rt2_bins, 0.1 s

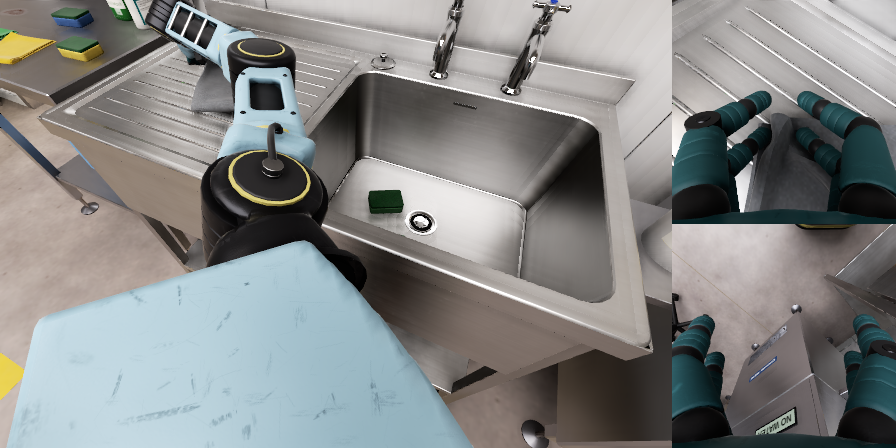R 418 -242 1033, 0 0 -100, 0 100 0, 112, tips 19 -66 131, 19 66 131, -19 66 131, -19 -66 131. L 53 953 941, 22 75 -62, 98 -17 14, 21, tips 19 19 131, 19 -18 131, -19 -20 131, -19 20 131. Camera 77 71 1301, 20 56 -80, 94 -34 0

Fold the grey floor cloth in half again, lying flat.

0 128 128 128 128 128 128 0 128 128 128 128 128 128 128 128 128 128 128 128 128 128 130 128 128 128 206 128 128 128 128 128 128 128 129 128 128 128 128
